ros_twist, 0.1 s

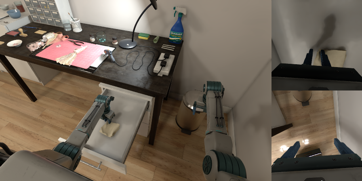R 713 -168 670, -1 -16 -99, -14 -98 16, 110. L 569 403 505, 0 0 -100, -16 -99 0, 24. Head 21 46. Camera 129 30 1372, 65 25 -72, 36 -93 0

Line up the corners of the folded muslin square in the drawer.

right_twist: {linear: {x: 0.000, y: 0.000, z: 0.000}, angular: {x: 0.00, y: 0.00, z: 0.00}}
right_gripper: {position: 0.110}
left_twist: {linear: {x: 0.000, y: 0.000, z: 0.000}, angular: {x: 0.00, y: 0.00, z: 0.00}}
left_gripper: {position: 0.024}
head: {pan: 0.00, tilt: 0.00}
